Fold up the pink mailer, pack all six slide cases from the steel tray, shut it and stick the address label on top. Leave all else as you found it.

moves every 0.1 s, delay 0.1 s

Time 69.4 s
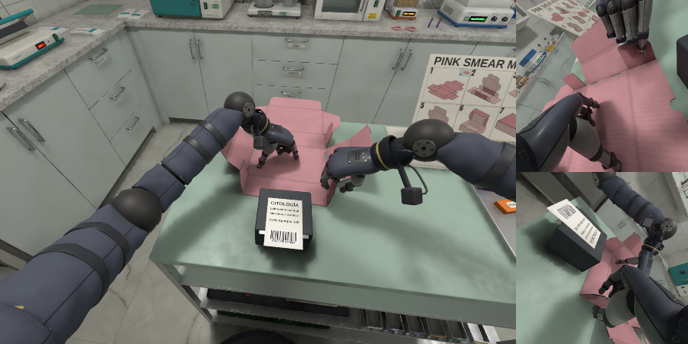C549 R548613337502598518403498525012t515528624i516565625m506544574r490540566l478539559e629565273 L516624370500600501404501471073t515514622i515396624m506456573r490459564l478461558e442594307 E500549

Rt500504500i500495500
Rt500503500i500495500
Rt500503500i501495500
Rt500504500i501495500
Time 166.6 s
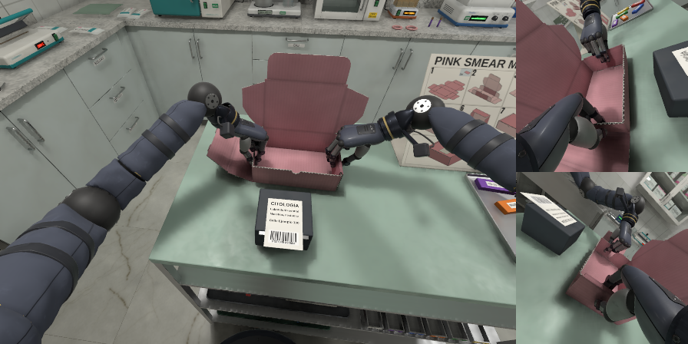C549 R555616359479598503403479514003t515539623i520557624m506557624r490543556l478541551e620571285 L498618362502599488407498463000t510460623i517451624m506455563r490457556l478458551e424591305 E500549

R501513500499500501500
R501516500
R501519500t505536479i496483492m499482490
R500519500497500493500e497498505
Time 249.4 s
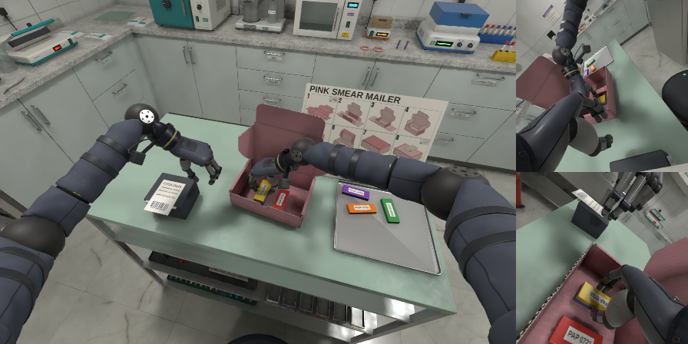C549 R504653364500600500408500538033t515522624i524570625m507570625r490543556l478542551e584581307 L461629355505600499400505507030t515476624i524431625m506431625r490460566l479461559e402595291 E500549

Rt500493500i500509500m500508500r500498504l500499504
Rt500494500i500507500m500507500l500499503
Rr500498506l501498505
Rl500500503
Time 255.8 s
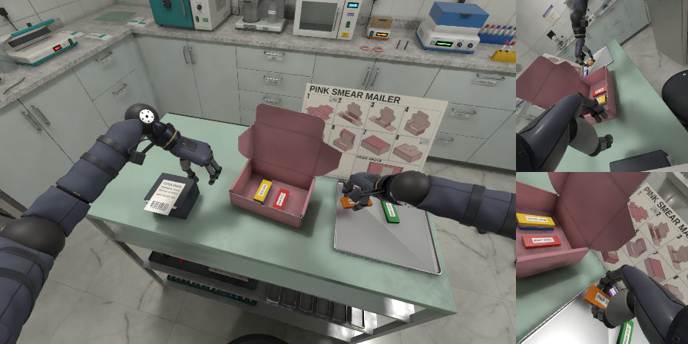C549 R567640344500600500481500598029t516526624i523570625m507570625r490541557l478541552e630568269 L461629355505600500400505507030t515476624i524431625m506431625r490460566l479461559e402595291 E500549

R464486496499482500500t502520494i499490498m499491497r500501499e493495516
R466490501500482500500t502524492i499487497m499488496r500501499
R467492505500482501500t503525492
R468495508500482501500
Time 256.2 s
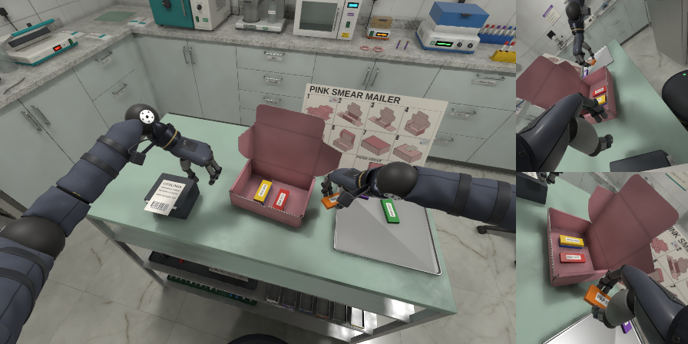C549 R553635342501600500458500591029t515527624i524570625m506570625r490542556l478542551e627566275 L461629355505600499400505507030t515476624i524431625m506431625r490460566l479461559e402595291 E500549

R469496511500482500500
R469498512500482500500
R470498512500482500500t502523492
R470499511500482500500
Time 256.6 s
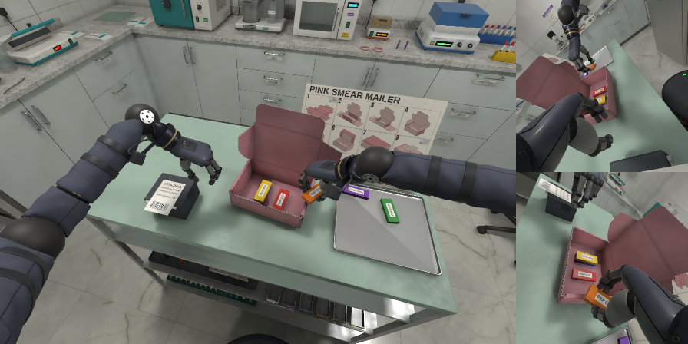C549 R538634347501600500432500574029t516527624i524570625m506570625r490543556l478542551e621566286 L461629355505600500400505507030t515476624i524431625m506431625r490460566l479461559e402595291 E500549

R470501511500482501500
R469503510500482501500
R469504510501482500500t502522493i498488497m500489496e474501523
R469503509501482500500
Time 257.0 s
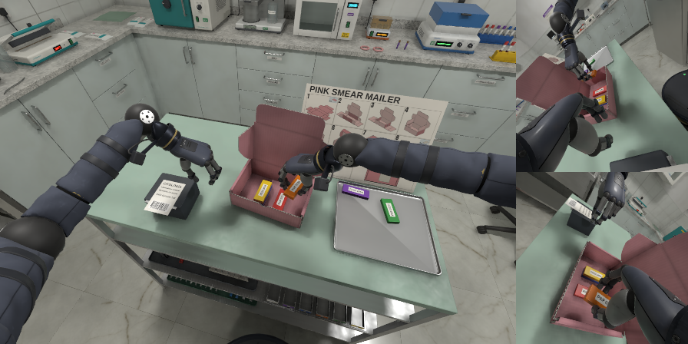C549 R524635352500600500415500553029t516527624i524570625m506570625r490543556l478542551e611567296 L461629355505600500400505507030t515476624i524431625m506431625r490460566l479461559e402595291 E500549

R476502507500486500500
R488501503
hold
hold
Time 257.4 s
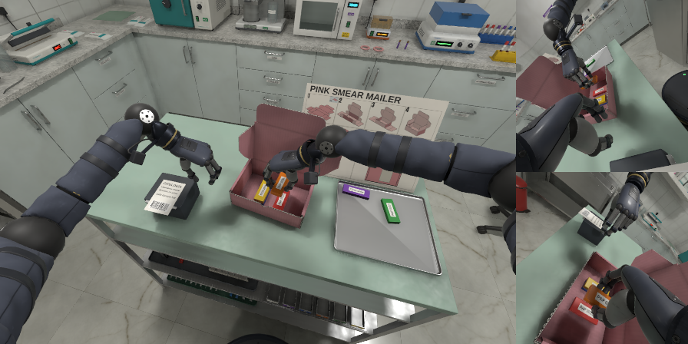C549 R516635354500600500408501538029t516527624i523570625m507570625r490543556l478542551e602568302 L461629355505600499400505507030t515476624i524431625m506431625r490460566l479461559e402595291 E500549

hold
hold
R501513500
R502526499
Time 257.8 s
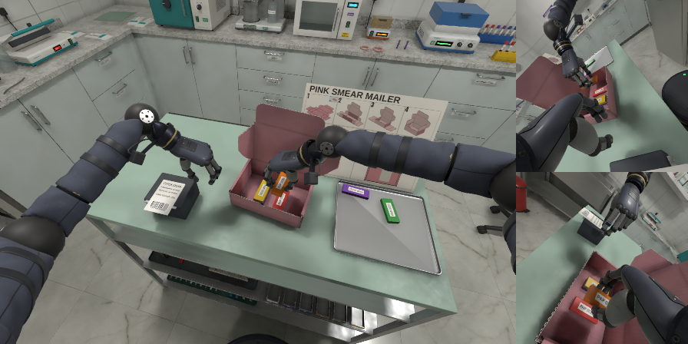C549 R516636354500600500408500539029t516527624i523570625m507570625r490543556l478542551e602568302 L461629355505600500400505507030t515476624i524431625m506431625r490460566l479461559e402595291 E500549

R503532499
R502530499501499500500
R501522500
R500514500500500500500
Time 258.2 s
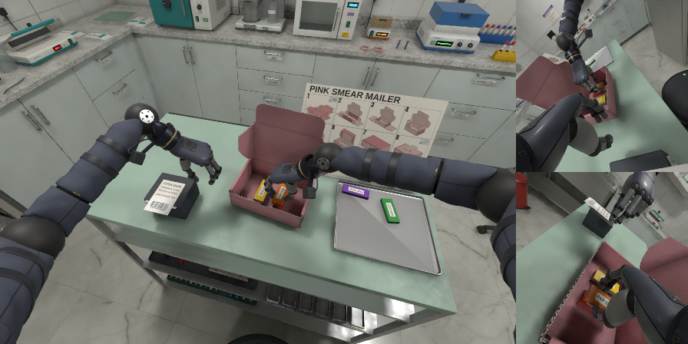C549 R517649354500600500407500538029t516527624i523570625m507570625r490543556l478542551e600574301 L461629355505600500400505507030t515476624i524431625m506431625r490460566l479461559e402595291 E500549

R500510500e497502501
R500510500
hold
hold
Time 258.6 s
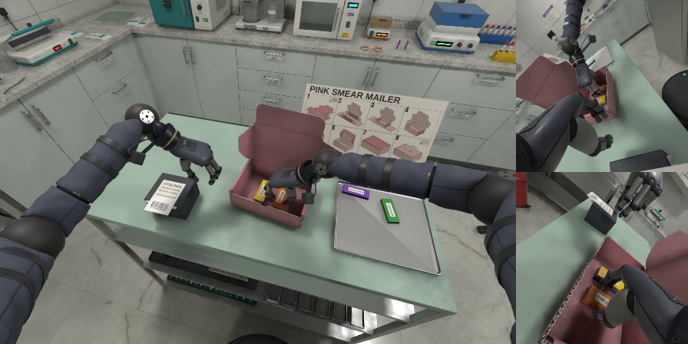C549 R517653354500600500408500538029t516527624i523570625m507570625r490543556l478542551e599577302 L461629355505600500400505507030t515476624i524431625m506431625r490460566l479461559e402595291 E500549

hold
Rt503523492
Rt502518495i499491498m499492498
Rt500506499i500497500m500497500
R500501500t500499500i500501500m500501500
Rt500498500i500502500m500502500
Rt500497500i500503500m500503500
Rt500496500i500504500m500504500
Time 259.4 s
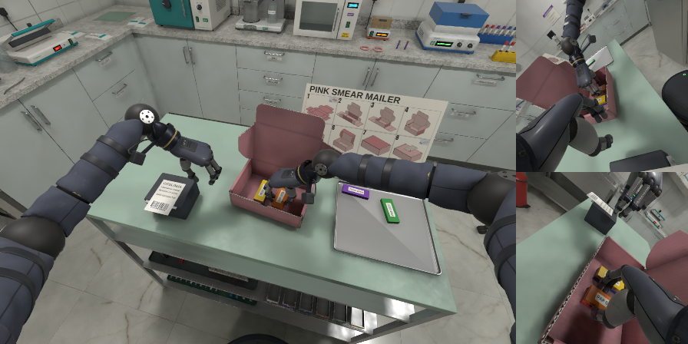C549 R517653354500600500408500538033t516524624i524572625m506571625r490543556l478542551e599577302 L461629355505600500400505507030t515476624i524431625m506431625r490460566l479461559e402595291 E500549

Rt500491500i500507500m500507500r500500503l500499501
Ri500505500r500499504l500498505
Rr500498507l500499504
Rt499498500r500499504
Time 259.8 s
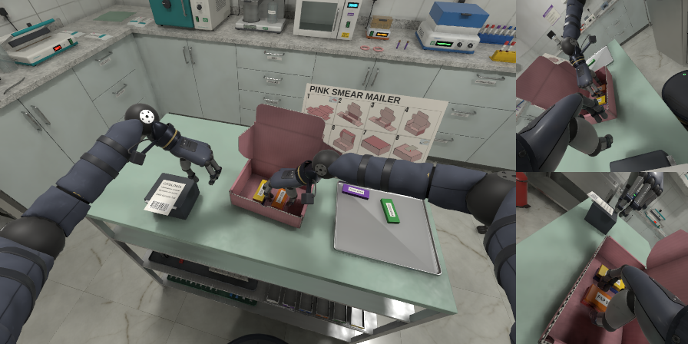C549 R517654354500600500408500538047t516517624i524578625m506578625r490542559l478540553e599577302 L461629355505600499400505507030t515476624i524431625m506431625r490460566l479461559e402595291 E500549

R500499500r500501503l500500502
R501495500r500500502
R502488500r500500502
R502473499l501500502
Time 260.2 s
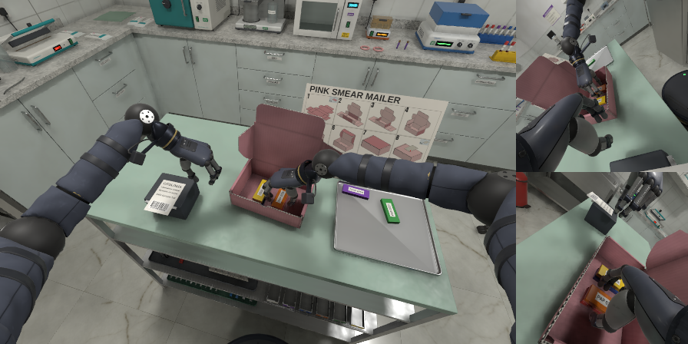C549 R517653354500600500408500538050t515515624i524579625m506579625r490541563l478540556e599576302 L461629355505600499400505507030t515476624i524431625m506431625r490460566l479461559e402595291 E500549

R505460498500499500500r500499501
R519462494500498500500r500499501
R534473489500496500500l500499501e529483482
R545485486500495500500r500500501
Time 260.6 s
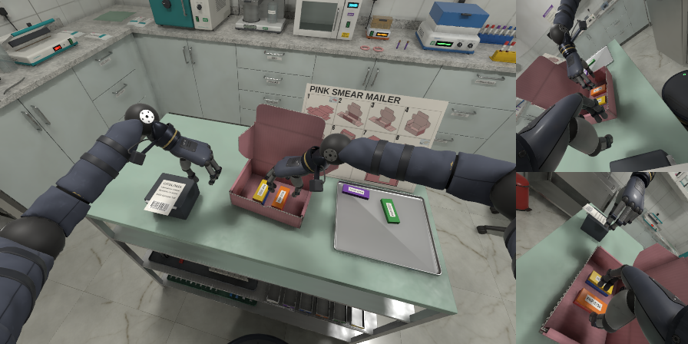C549 R521639353500600500407500537050t515515624i524579625m506579625r490540565l479540558e606570299 L461629355505600499400505507030t515476624i524431625m506431625r490460566l479461559e402595291 E500549

R550492485499495500500
R552498485499495500500
R552500487499494500500
R552502490499494500500
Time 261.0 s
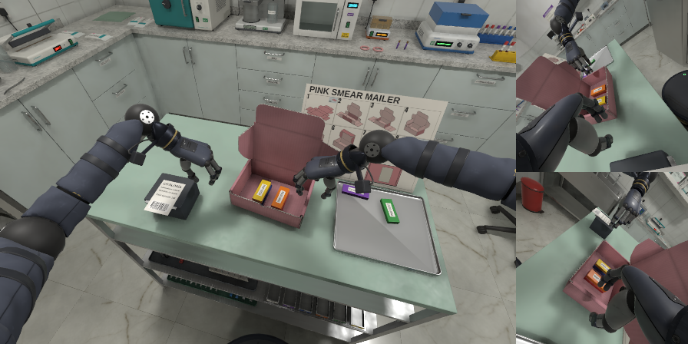C549 R542634347500600501405500530050t515515624i524579625m506579625r490540566l478539559e619567287 L461629355505600499400505507030t515476624i524431625m506431625r490460566l479461559e402595291 E500549

R553503493500495500500e518495475
R553504494500495500500
R551504495500495500500
R550508497499495499500
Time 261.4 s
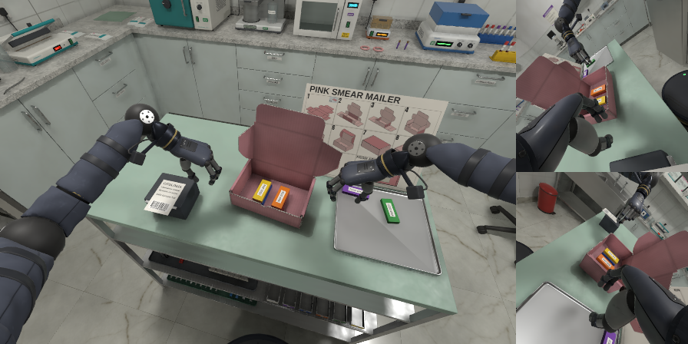C549 R565635343500600501402500522050t515515624i524579625m506579625r490540566l478539559e628565275 L461629355505600499400505507030t515476624i524431625m506431625r490460566l479461559e402595291 E500549

R550510501499495499500
R549513506500495500500
R549516508500496500500e497504504
R548518509500496499500
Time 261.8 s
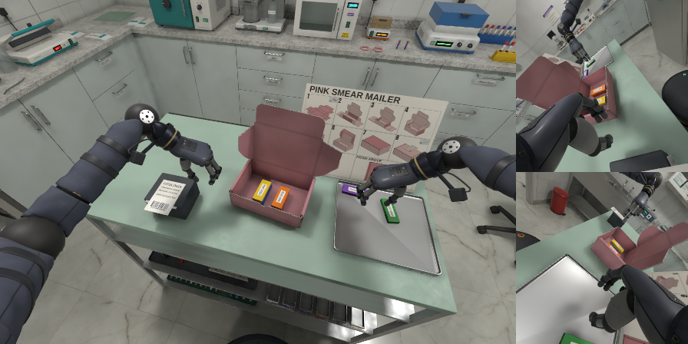C549 R584639343500600500401500515050t515515624i524579625m506579625r490540566l478539559e629567271 L461629355505600500400505507030t515476624i524431625m506431625r490460566l479461559e402595291 E500549

R544516510500496499500
R527510506
R509503503
hold
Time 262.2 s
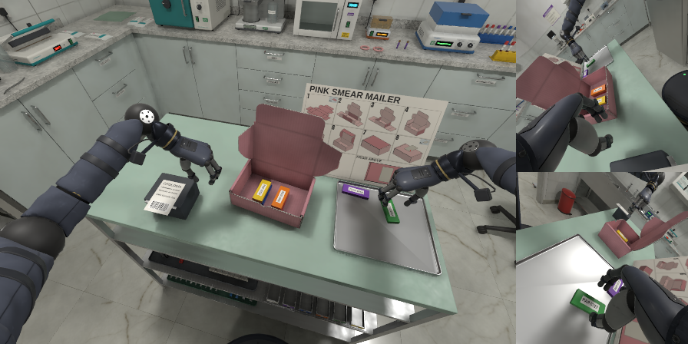C549 R604645347500600500400500510050t515514624i524579625m506579625r490540566l478539559e626570275 L461629355505600500400505507030t515476624i524431625m506431625r490460566l479461559e402595291 E500549

hold
R501513500500495500500t500501500i500499500
R503525502500491500500m500499500
R502525502500493500500
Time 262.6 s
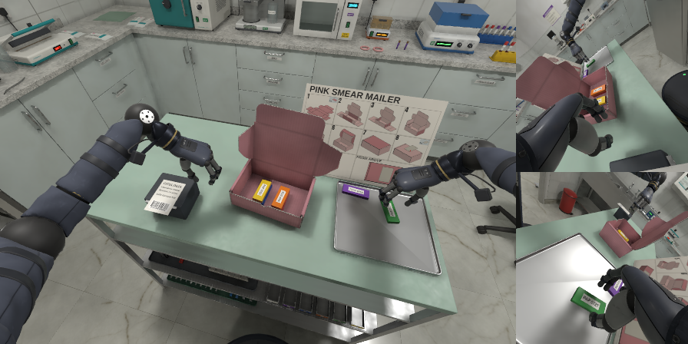C549 R605648348500600500400500507050t515515624i524579625m506579625r490540566l478539559e625571277 L461629355505600500400505507030t515476624i524431625m506431625r490460566l479461559e402595291 E500549

R500517502
R499509501
hold
hold
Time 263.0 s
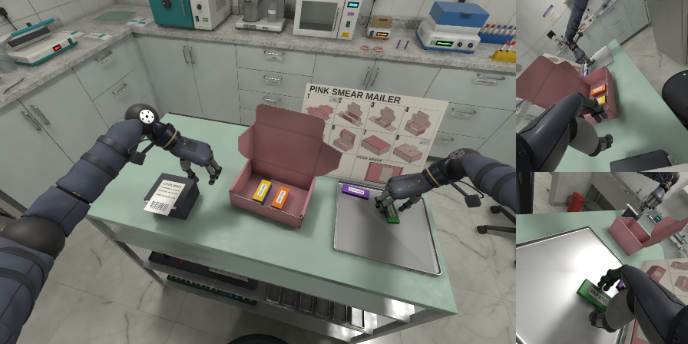C549 R605656348500600500400500501048t515515624i524578626m506578625r490540566l478539559e621576281 L461629355505600499400505507030t515476624i524431625m506431625r490460566l479461559e402595291 E500549

hold
Rt500504500i500496500m500496500
Rt500511500i500489500m500489500
Rt501510499i500495499m500496499r500500499
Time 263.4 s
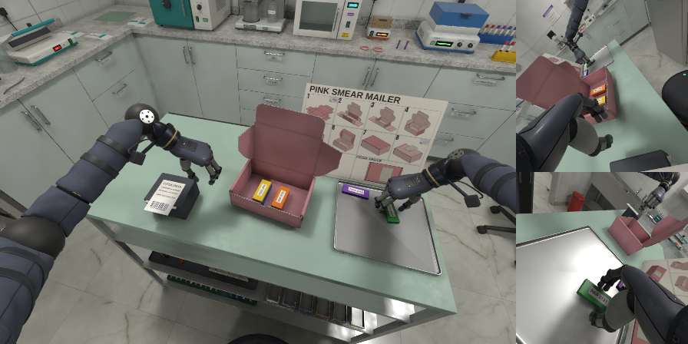C549 R605656348500600500400500501046t515516624i524577626m506577625r490540566l478539559e621576281 L461629355505600499400505507030t515476624i524431625m506431625r490460566l479461559e402595291 E500549

Rt500501500i500497500m500498500r499500500
Rt500502500i500497500m500498500
Rt501518496i499488498m500489498r500500498l501501499
Rt503534488i498481495m499483494r501500497l501500497
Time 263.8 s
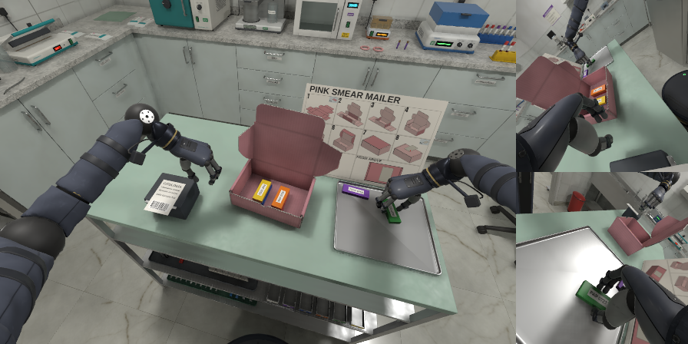C549 R605656348500600500400500501034t515523624i524571625m506572625r490540566l478539559e621576281 L461629355505600500400505507030t515476624i524431625m506431625r490460566l479461559e402595291 E500549

Rt505539483i497479493m499482492l501500497
Rt504535486i498482494m499484493r500500497l501500497
Rt504533488i498481494m499483494r500500497
R499499500t503528490i498483495m499485495r500500497l500500498
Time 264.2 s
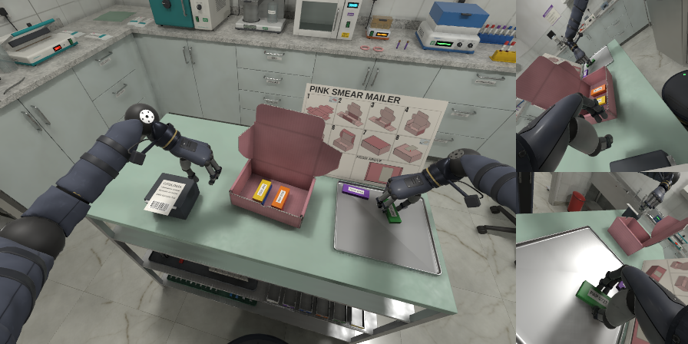C549 R605656348500600500400500501028t515526624i523569625m506569625r490540563l479539556e621576281 L461629355505600500400505507030t515476624i524431625m506431625r490460566l479461559e402595291 E500549

R500495501t503523493i498486496m500488496r500500497l500500498
R499488500t502517495i499490497m500491497l500500498
R491476498500501500500t502512497i499492498m500494498r500501497l500501498e511484492
R480468496500502500500t501509498i499494499m500496499
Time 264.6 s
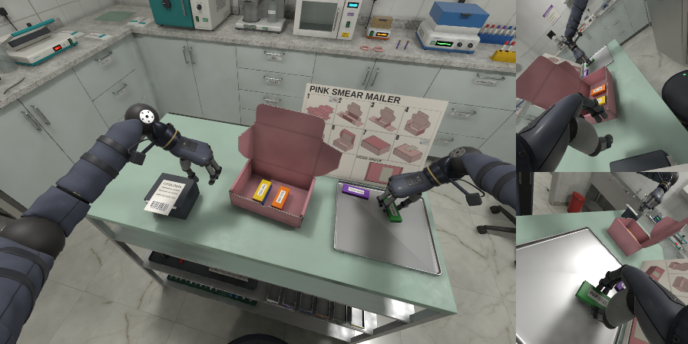C549 R605654348500600500400500501029t515525624i524568625m506568625r491540559l479539553e622575280 L461629355505600499400505507030t515476624i524431625m506431625r490460566l479461559e402595291 E500549

R466471492500503500500t501510498m500495499l500501499
R456477489500504500500t501515496i499492498m500493498r499501499l500501499
R452482489500505500500t502519495i499490497m500492497
R452484491500505501500m500491497r499501499l500501499
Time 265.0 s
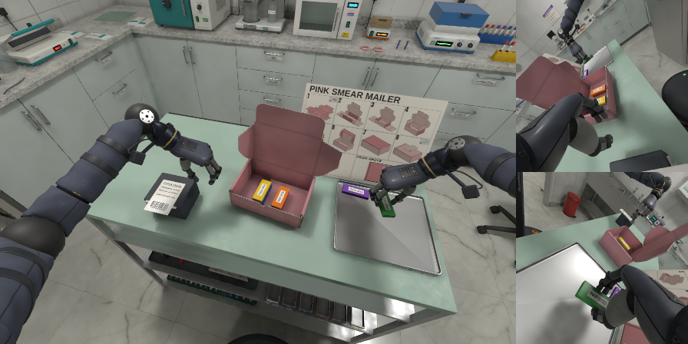C549 R591642345501600500400501505030t515524624i523568626m506568625r490541557l479541552e627568275 L461629355505600499400505507030t515476624i524431625m506431625r490460566l479461559e402595291 E500549

R451487494500504501500t502521494i499489497r500502499e499495504
R450490498500505500500t502523493m499490496e495495511
R448493503500506500500i499489497e490498518
R447494508500505501500
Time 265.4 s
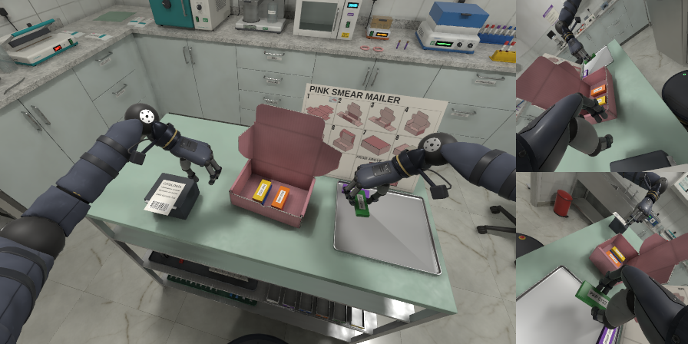C549 R570636343501600501401501512029t515524624i524568625m507568625r490543556l478542551e627566275 L461629355505600500400505507030t515476624i524431625m506431625r490460566l479461559e402595291 E500549

R448494511500505501500t502522494
R450495512500506500500
R452497513500506500500e478501527
R454499514500506501500t502520495i499490498m500491497e476500527
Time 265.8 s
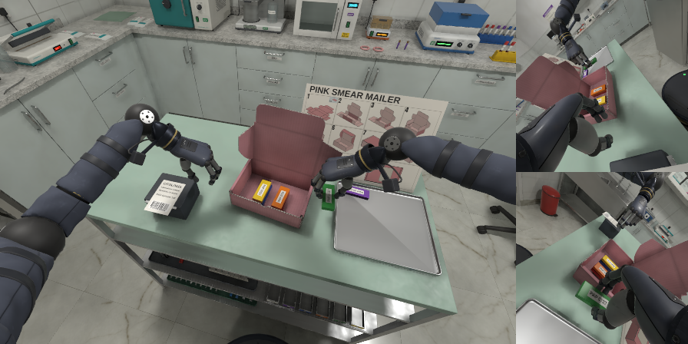C549 R547634347501600500402501521029t515524624i524568625m506568625r490543556l478542551e620567286 L461629355505600500400505507030t515476624i524431625m506431625r490460566l479461559e402595291 E500549

R453501516500506501500t502519495m500492497e472501528
R452502517501506500500t501518495e469501528
R452503518501505500500t501517496i499491498m500493498e465501528
R452502519501505500500t501516496i499492498e463501526
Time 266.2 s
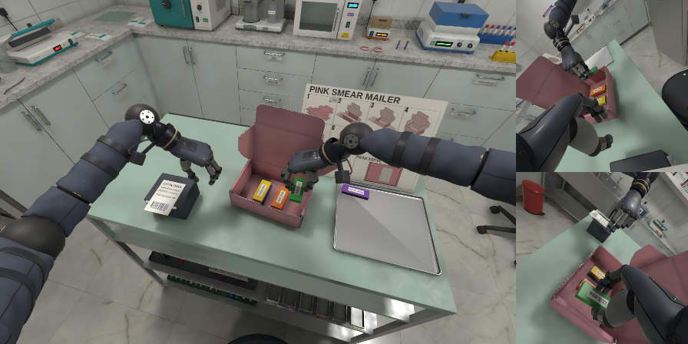C549 R529634353500600499404500528029t515524624i524568626m506568625r490543556l478542551e608567298 L461629355505600500400505507030t515476624i524431625m506431625r490460566l479461559e402595291 E500549

R453502521500506500500
R457501522500506500500t502515497m499493498
R473500514t502514497
R491500505i499493498
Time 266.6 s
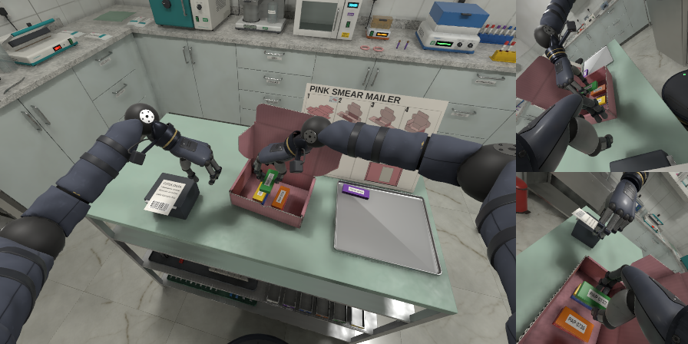C549 R509635361500600499407501536029t515524624i524568626m507568625r490543556l478542551e590568309 L461629355505600500400505507030t515476624i524431625m506431625r490460566l479461559e402595291 E500549

Rm500494498
hold
R502500499501500500500
Rt501516496i499492498
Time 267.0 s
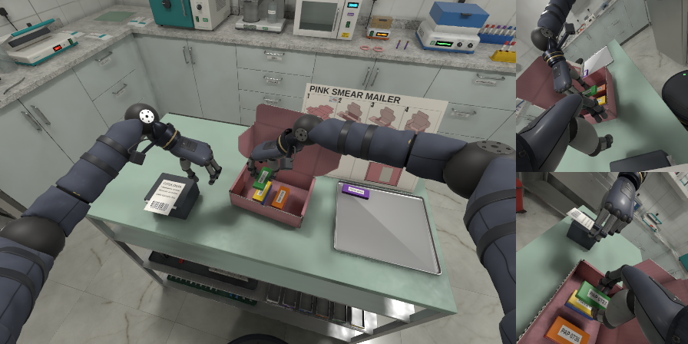C549 R504635364500600500407500538029t515524624i524568625m507568625r490543556l478542551e588568310 L461629355505600500400505507030t515476624i524431625m506431625r490460566l479461559e402595291 E500549

R500508500
R500523501m499493497
R500531500t502516496
R500526499500501500500t502517496
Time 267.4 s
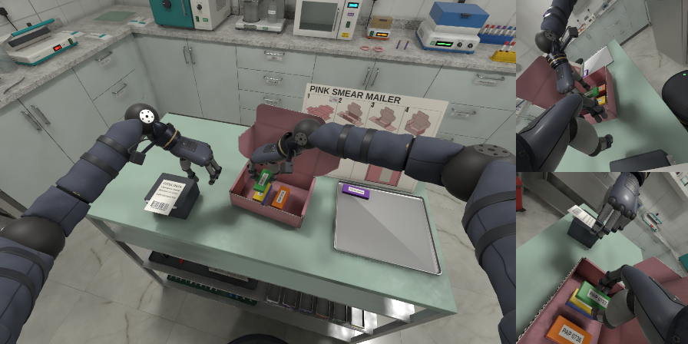C549 R504640364500600500407500538029t515524624i524568625m506568625r490543556l478542551e587571309 L461629355505600500400505507030t515476624i524431625m506431625r490460566l479461559e402595291 E500549

R500518499t502518496i498491498m500492498
R501514499t502519495
R501509500m500492497e498502500
Rt502517496
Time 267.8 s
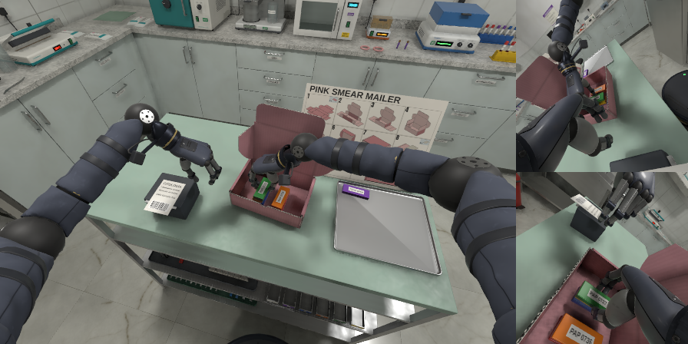C549 R504649364500600500408500539029t515524624i523568626m506568625r490543556l478542551e586576309 L461629355505600499400505507030t515476624i524431625m506431625r490460566l479461559e402595291 E500549

hold
Rt502516496m500493498
hold
R500501500t501508498i500496499m500496499
Rt499500500i500500501m499500500
Rt500499500i500502500m500501500
Rt500498500i500503500m500503500
Rt500497500i500504500m500504500
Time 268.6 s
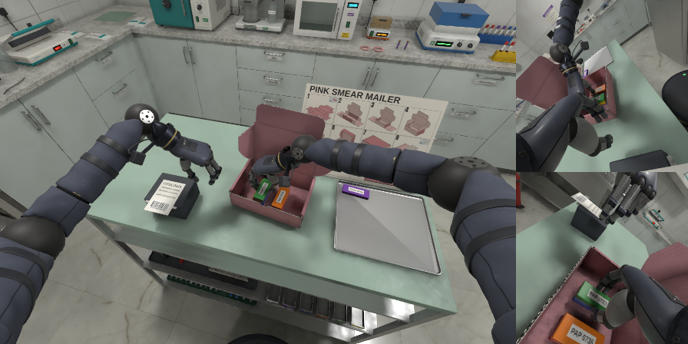C549 R504650364500600500408500539032t515523624i523569626m506569625r490543556l478542551e585576309 L461629355505600500400505507030t515476624i524431625m506431625r490460566l479461559e402595291 E500549

Rt500493500i500508500m500508500r500499502l500499501
Rt500493500i500508499m500508500r500497503l501498505
Rr500499505l500499504
Ri500502500r500499503l501498504
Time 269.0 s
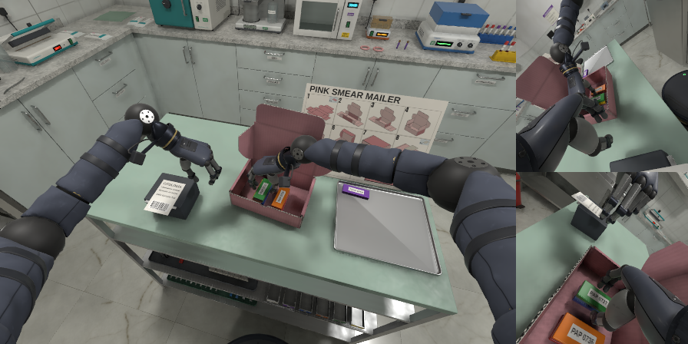C549 R504650364500600500408500539046t515516624i523577626m506577625r490542558l478540552e585576309 L461629355505600499400505507030t515476624i524431625m506431625r490460566l479461559e402595291 E500549

Rr500500502l500499504
R500498500r500500502l501499504
R500494499r500500502
R502482499500501500500r500500502
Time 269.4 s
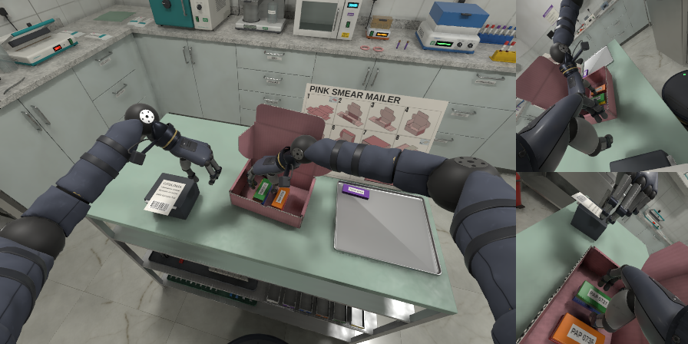C549 R504650364500600500408500539050t515514624i523579626m506579625r490541562l478539558e585576309 L461629355505600499400505507030t515476624i524431625m506431625r490460566l479461559e402595291 E500549

R504464498500502500500r500500502
R511462494500507500500r500500502
R519475488500513500500r500500502
R526489486500517500500e528482489
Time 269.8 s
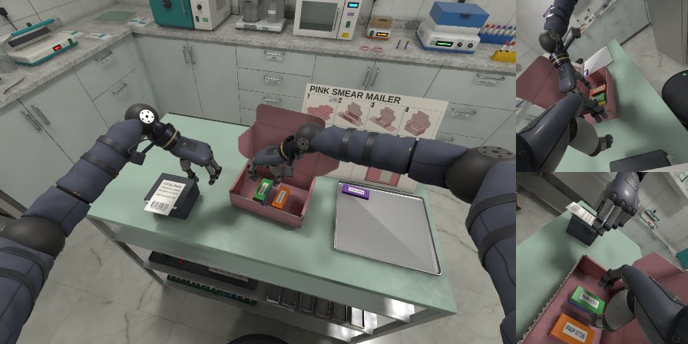C549 R507638363500600501410500543050t515514624i523579626m506579625r490541564l479539559e591569308 L461629355505600499400505507030t515476624i524431625m506431625r490460566l479461559e402595291 E500549

R529495487500519500500r500499501
R528497487499519501500
R527499486499519500500
R526499487499519500500
